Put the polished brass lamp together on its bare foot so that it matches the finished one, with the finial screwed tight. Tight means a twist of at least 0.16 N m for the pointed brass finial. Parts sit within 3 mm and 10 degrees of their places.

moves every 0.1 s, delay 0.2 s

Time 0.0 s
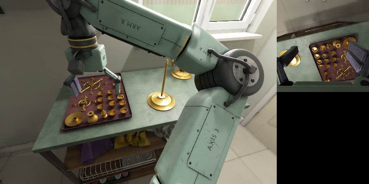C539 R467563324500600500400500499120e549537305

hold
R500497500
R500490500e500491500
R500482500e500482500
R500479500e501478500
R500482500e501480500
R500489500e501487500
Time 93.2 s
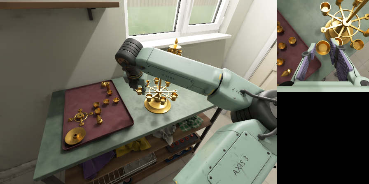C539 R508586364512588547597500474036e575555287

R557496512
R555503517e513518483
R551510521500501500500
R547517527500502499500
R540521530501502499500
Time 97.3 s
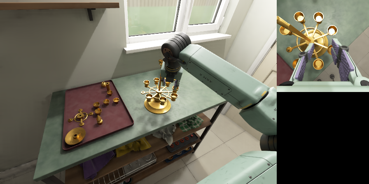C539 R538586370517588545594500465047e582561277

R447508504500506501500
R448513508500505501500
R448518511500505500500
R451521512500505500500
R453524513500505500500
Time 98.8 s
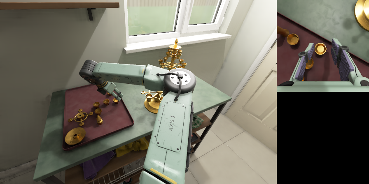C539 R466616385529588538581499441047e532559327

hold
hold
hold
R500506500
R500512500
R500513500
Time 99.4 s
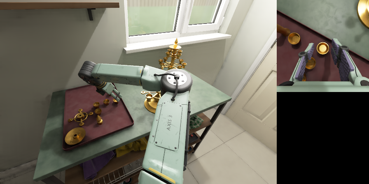C539 R465617385529588538581499441047e531560327

R500511500e502510502
R501511500e501509502
R501510500
R500506500
hold
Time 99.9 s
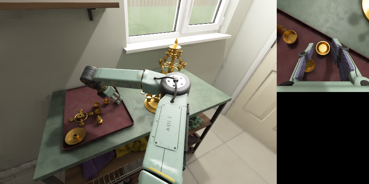C539 R466623386529588538581499441047e531564328

hold
hold
R500500500500500501481
hold
hold
hold
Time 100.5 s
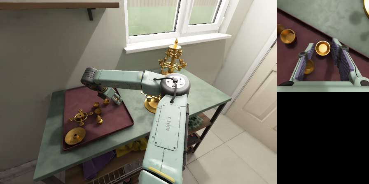C539 R466625386528588538581500441047e532564328

hold
hold
R500494500
R500483500
R500475500
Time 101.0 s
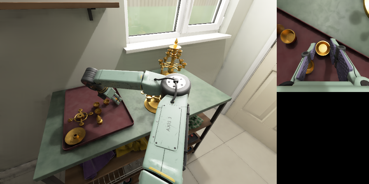C539 R466625386528588538581500441036e532564328

R500474500
R500481500
R501492500
R500498500
hold
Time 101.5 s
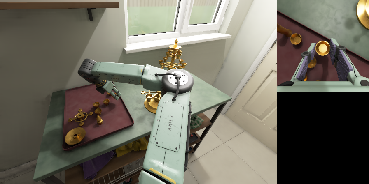C539 R465614385528588538581500441036e532559327

R500500500
R506496500500502500500
R516489499500505500500
R527480498500508500500
R538473498500511500500
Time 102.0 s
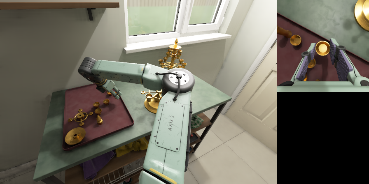C539 R468612385529588537579500438036e533558326

R544472497500513500500
R547474497500513500500
R548478497500513500500
R549482497500513499500
R544488497500511499500
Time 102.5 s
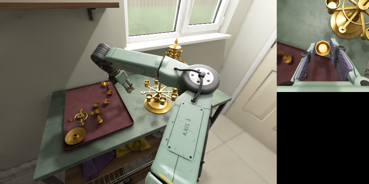C539 R489599384535588531565501424036e543552319

R536493498499509500500
R522497498499505500500
R509499499500502499500
R502499500
hold
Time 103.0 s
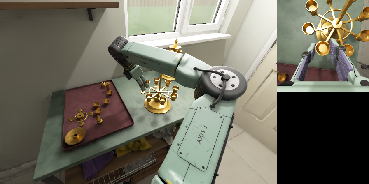C539 R507595382540588525553500415036e552549311

hold
R500506500
R500512500
R500515501
R500513500e504510502
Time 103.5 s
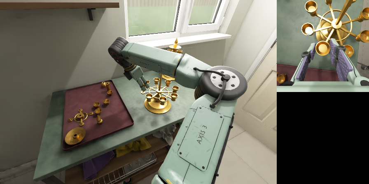C539 R507597382541588525552500415036e553550311

R500507500
hold
R500500500
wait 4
R501501500
hold
hold
R500500500
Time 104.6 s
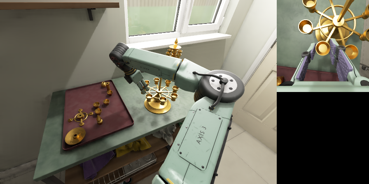C539 R508600383540588525552500415036e553553312

hold
R500500500500500500514
R500501500500500500510
hold
R500500500
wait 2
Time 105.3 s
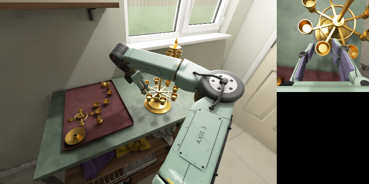C539 R508601383540588525552500415046e554553312

R500493500
R499482500
R493475503500497500500
R483476508500493500500
R470483515500488500500
R459490521500484500500
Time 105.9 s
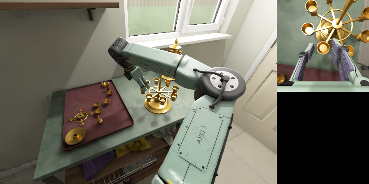C539 R506593383540588526555500417046e550549312

R454498525500482500500
R451504527500481500500
R451511528501481500500
R452516528501482500500
R453519528501483500500
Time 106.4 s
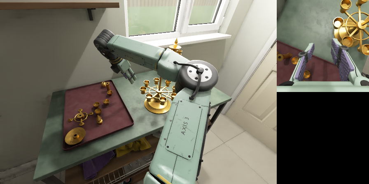C539 R486590394531588535575500434046e538549320

R454521528501483500500
R455522527501483501500
R457523526501484501500
R462521524501486500500
R469518520501488500500
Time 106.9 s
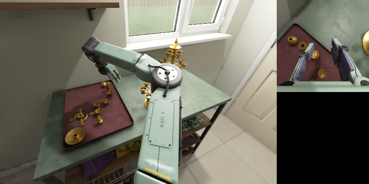C539 R461600409519588543592499461046e521557329

R481512512501492501500
R493505505
hold
R500501500501500500500
hold
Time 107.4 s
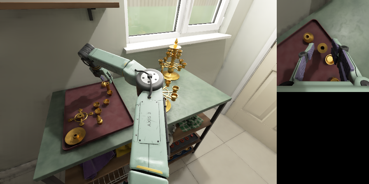C539 R447607418511588546597500477046e511563333

hold
R500505500
R500511500
R500514501
R500512501
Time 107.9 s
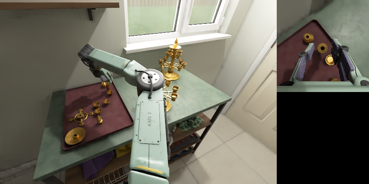C539 R447608418511588547597500477046e511563333

R499510500
R499510499
R500507500
hold
hold
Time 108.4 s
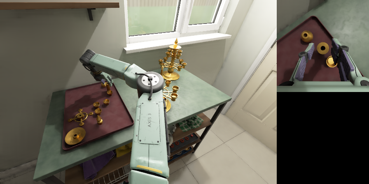C539 R447614418511588547597500477046e511566334

hold
R500500500500500500473
hold
hold
hold
hold
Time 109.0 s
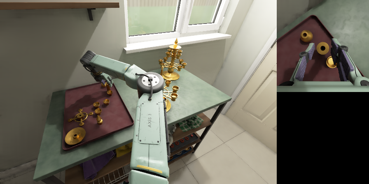C539 R447615418511588547597500477041e512566334

hold
R500497500
R500486500
R500473500
R500467499
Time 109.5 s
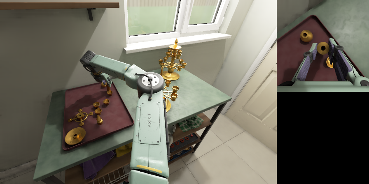C539 R447614418511588547597500477029e511565334

R500469499
R500482500
hold
hold
R500500500
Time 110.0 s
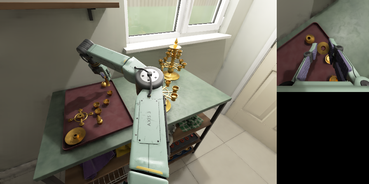C539 R447601418511588547597500477029e510560332

R502498499
R510492495
R521484491500499500500
R532477486501498500500
R540472483
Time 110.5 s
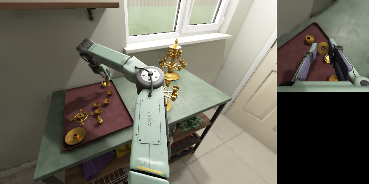C539 R449600417511588547597500477029e512559332

R543470482500498500500
R542470483e538489482
R543470482499499500500
R543469482499499500500
R543469482500498500500e532496481
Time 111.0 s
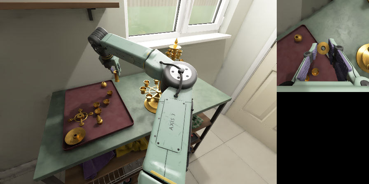C539 R469586408509587549598501481029e532552324

R543471483e530504484
R544472484499499499500e528501482
R544471483e525495479
R543471482499499500500
R544472483
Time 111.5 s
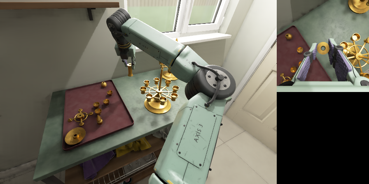C539 R491571399508587549599500483029e550550313

R545473484499499500500
R545474483
R545474483
R543476483499499500500
R535481486
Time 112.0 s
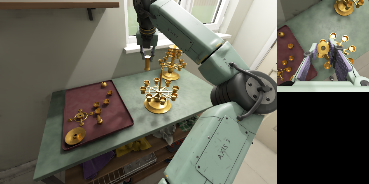C539 R515556389507587548599500485029e562547300

R527485490
R514492495
hold
R500500500
hold
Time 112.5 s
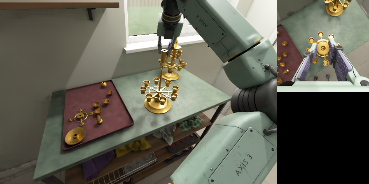C539 R531547383506588547599500486029e567545292

R500500500
R500501501
R500503501
R500506501
R500508500
R500508500
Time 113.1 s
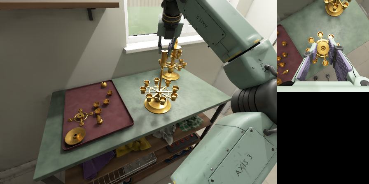C539 R531547383506588547599500486029e567545292

R500508500
hold
hold
hold
hold
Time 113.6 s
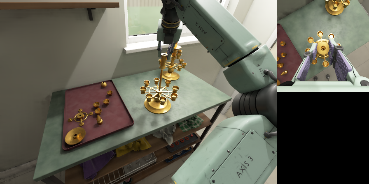C539 R531551383507588547599500486029e569548291

hold
R499511499
R499524499
R501531500e511521499
R501534500
R500533500
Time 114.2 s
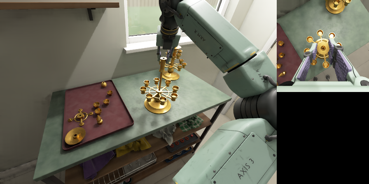C539 R531558383507588548599500486029e570550291

R499533500
R500533500
R500534500
R500531500
R500526500
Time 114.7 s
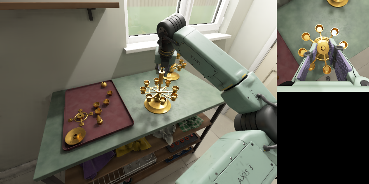C539 R531576383507588547599500486029e576561290

R500520500
R499514500
R499507500
hold
R500500500
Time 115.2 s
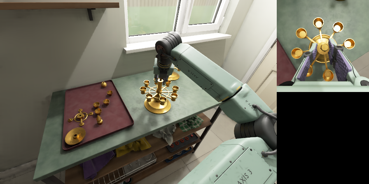C539 R531588383507588547599500486029e578568288

hold
R500500500500500500514
R500500500500500500513
hold
hold
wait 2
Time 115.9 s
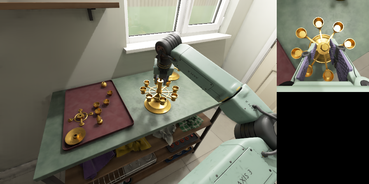C539 R531588383507588548599500486039e578568288

R500499498
R499493490
R497485481
R494481475
R488482473499499500500
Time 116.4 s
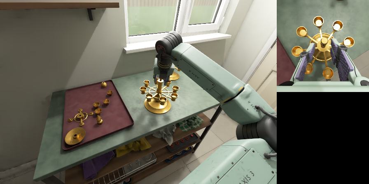C539 R531586380507588548599500486042e579568287

R475492478496499500500
R461503484494499501500
R452510488493498501500e485495525
R447512488493498501500
R445513489493498501500
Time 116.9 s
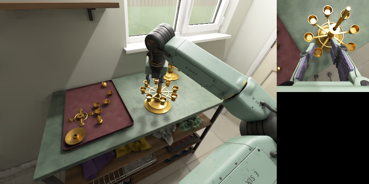C539 R518582369505590543599500487042e578562286

R446514491493498501500
R446514491493497501500
R446514492493497501500
R447514492493497501500
R446514493493498501500
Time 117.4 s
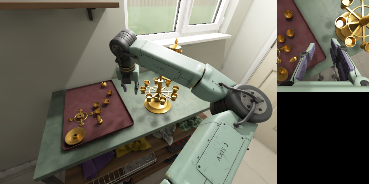C539 R489589364503595531600500492042e565558303

R445515493493498501500e460503532
R446515493493497501500
R446516494493497500500
R446515495493497500500
R446515495493497501500
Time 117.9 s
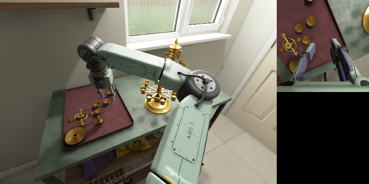C539 R460597360501598518600500496042e545557320

R446515495493498501500
R446516495494498501500
R448515495494497501500
R457512496495497500500
R468509497496498500500
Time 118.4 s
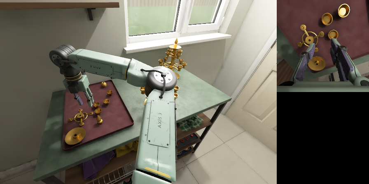C539 R431605358500600505600500500042e519559331

R484505498
R495501500
hold
hold
R501503500
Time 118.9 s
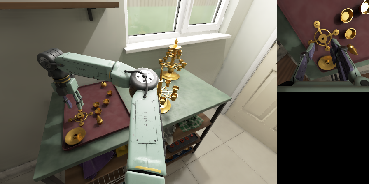C539 R419608357501600500600499503042e505562333

R501506500500499501500
R501512500
R501517500
R500520500e502513503
R500520500
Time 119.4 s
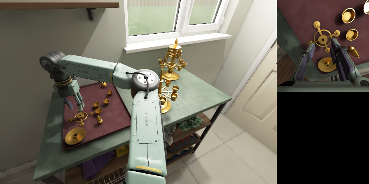C539 R420612357500600500600500504042e506563334

R500520500
R500519500
R500519500
R500518500
R500511500
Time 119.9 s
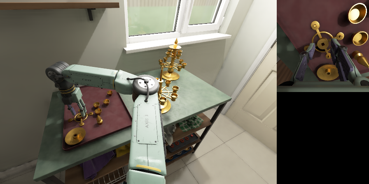C539 R420623357500600500600500504042e507569335

hold
R501500500
hold
R500500500500500500480
hold
hold
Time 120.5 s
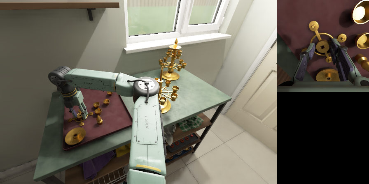C539 R420627357500600500600500504042e507572335

hold
hold
hold
R500498500
R500490500
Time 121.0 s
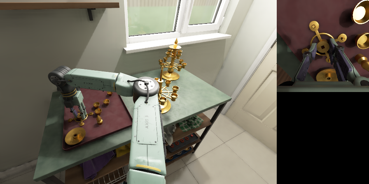C539 R420627357500600500600500504031e507572335

R500478500
R500466500
R500460500
R500464500
R500475500
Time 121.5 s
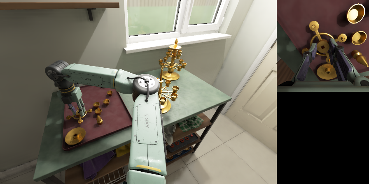C539 R420619357499600500600501504031e507568335

R500487500
R500495500
hold
hold
R512492504500498500500
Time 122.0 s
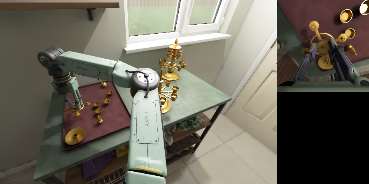C539 R420607357500600500600500504031e506562333

R525484509501497500500
R537477514501496500500
R544473516501495500500e532493493
R548470517501494500500
R548471517501494500500
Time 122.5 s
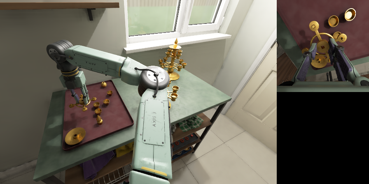C539 R432600361499600501600500509031e513559332

R547472517501494500500
R549472517501494500500
R548472516501495500500
R549473515501495499500e523487485
R549473515501495499500e522482481
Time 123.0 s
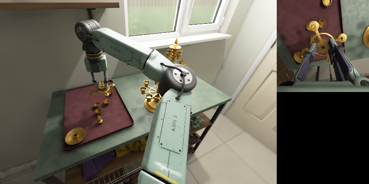C539 R458585370498600504598501520031e530555326

R550473515501495500500e521484482
R550475513500495500500
R551477513500495500500
R552478512500495500500
R553479510500495499500
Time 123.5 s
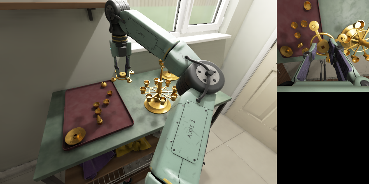C539 R484571378498600504596501529031e542548317

R555480509500495499500
R555482508499496499500e509488486
R556486506498496499500e507484484
R555489505498496498500e505484483
R545493503499497499500e503487489
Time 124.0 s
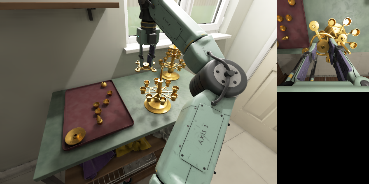C539 R513561382497600503593501538031e549545311

R535496502499498499500e501491492
R518498501499499499500e500495496
Re499498499
R499500500
hold
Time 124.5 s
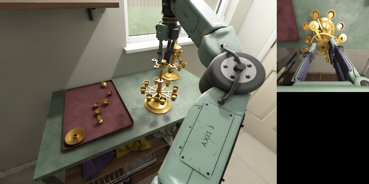C539 R532558384498600500591502541031e550539305

R500500500
R500503500
R500508500501500500500
R500511500
R500511500
